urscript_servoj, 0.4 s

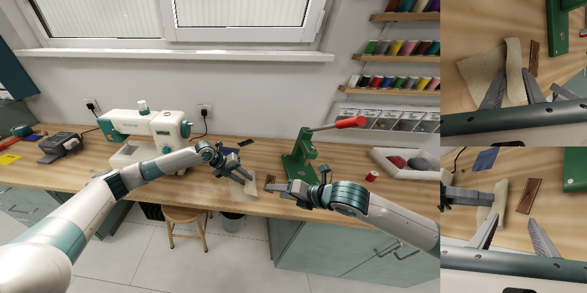R joints 44 58 -56 136 -135 63 -97, 549 -172 67, 55 44 -70, 0 -85 -53, 64. L joints 60 28 -69 99 76 -56 66, 626 -56 31, 15 -68 -71, 0 -72 69, 37. Torso joints 629. Base. Camera 140 9 588, 79 9 -61, 11 -99 0
servoj([0.7670, 1.0048, -0.9815, 2.3818, -2.3647, 1.0935, -1.6925]) # right
rq_move(127) # right
servoj([1.0440, 0.4820, -1.2037, 1.7349, 1.3184, -0.9812, 1.1465]) # left
rq_move(182) # left
set_torso([0.629])
set_base([0.000, 0.000, 0.0000])

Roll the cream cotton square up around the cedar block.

servoj([0.7678, 1.0044, -0.9815, 2.3809, -2.3633, 1.0937, -1.6931]) # right
servoj([1.1334, 0.4604, -1.2621, 1.7449, 1.2692, -1.1391, 1.2276]) # left
rq_move(161) # left
set_base([0.000, 0.000, 0.0002])
